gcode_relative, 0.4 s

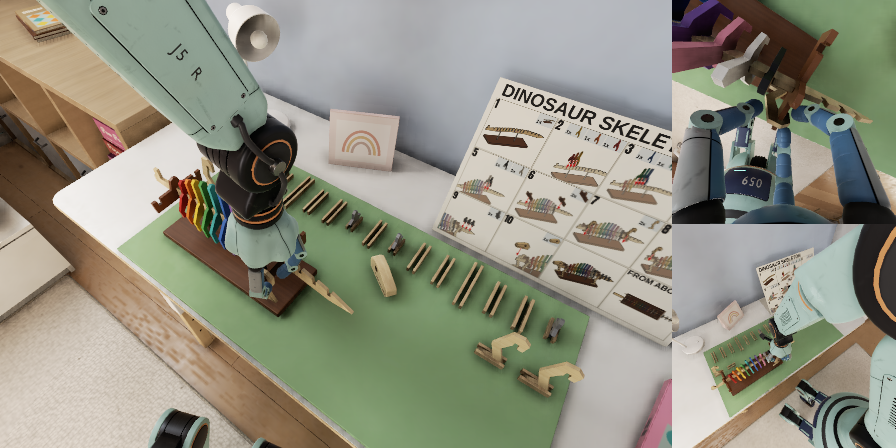R 322 -72 115, 0 5 -100, -36 -93 -5, 32, tips 0 -35 147, 16 9 146, -16 9 146. Base. Camera 69 -253 600, 60 18 -78, 29 -96 0

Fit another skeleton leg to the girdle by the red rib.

G91 G1 X-1.9 Y-2.4 Z19.0 A0.3 B0.4 C1.0 S32.8
